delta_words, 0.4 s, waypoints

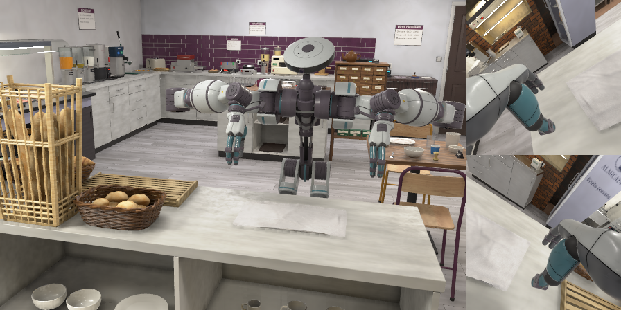R 23 471 1691, 1 100 0, -24 0 -97, 90, tips 21 3 153, 30 113 155, 6 113 154. L 517 473 1567, 0 100 0, 25 0 97, 89, tips 21 -3 153, 30 -113 155, 6 -113 154. Camera 1599, 0 27 96, 100 -1 0

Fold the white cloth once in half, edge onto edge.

R up 1 away 11 tipaway 1 open 1t500500500i500500500m500500500 L right 10 up 2 away 9 tipaway 1 close 1t500500500i500500500m500500500
